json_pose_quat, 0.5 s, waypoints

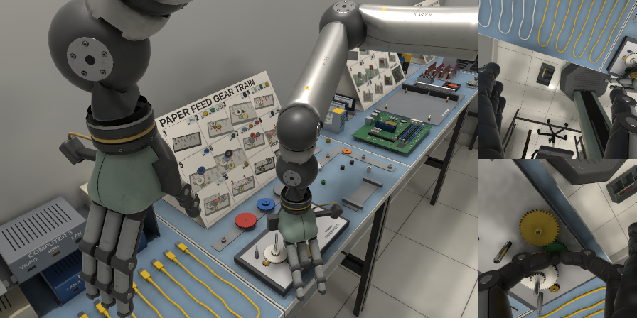R 405 50 831, -3 3 -100, -68 73 5, 8, tips 0 -16 129, 23 86 141, 0 10 130, -23 91 139. L 474 341 1121, 0 0 -100, 0 -100 0, 126, tips 0 76 145, 23 -74 147, 0 -74 147, -23 -74 147. Base. Camera 233 533 1426, 44 -71 -55, -87 -49 -5
{"right": {"position": [0.405, 0.050, 0.831], "rotation": [0.010, 0.369, -0.929, -0.022], "gripper": 0.008, "thumb": [0.000, -0.016, 0.129], "index": [0.023, 0.086, 0.141], "middle": [0.000, 0.010, 0.130], "ring": [-0.023, 0.091, 0.139]}, "left": {"position": [0.474, 0.341, 1.121], "rotation": [0.001, 1.000, 0.000, -0.001], "gripper": 0.126, "thumb": [0.000, 0.076, 0.145], "index": [0.023, -0.074, 0.147], "middle": [0.000, -0.074, 0.147], "ring": [-0.023, -0.074, 0.147]}, "base": [0.000, 0.000, 0.000]}

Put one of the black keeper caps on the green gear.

{"right": {"position": [0.405, 0.051, 0.830], "gripper": 0.013, "thumb": [0.000, -0.018, 0.129], "index": [0.023, 0.086, 0.142], "middle": [0.000, 0.013, 0.131]}}
